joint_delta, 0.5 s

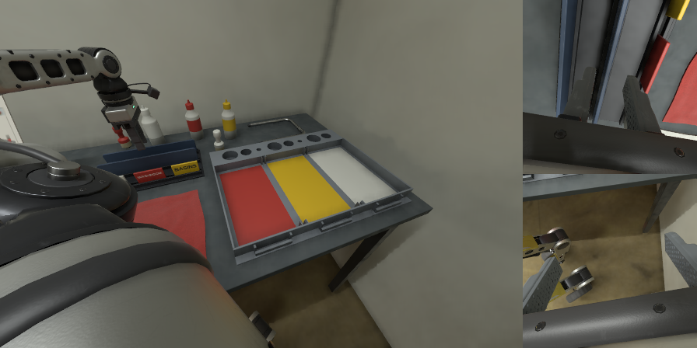R joints 83 66 -55 123 109 -82 -9, 378 -172 1046, 20 51 -84, 93 -36 0, 110. L joints 57 117 -67 88 105 -84 -55, 203 641 936, 0 0 -100, -47 -88 0, 31. Torso joints 347. Base. Head 42 42. Camera 102 56 1227, 55 50 -67, 67 -74 0

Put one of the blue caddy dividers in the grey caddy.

R500501500500500500500500 L499476386505497620499500 B500500500
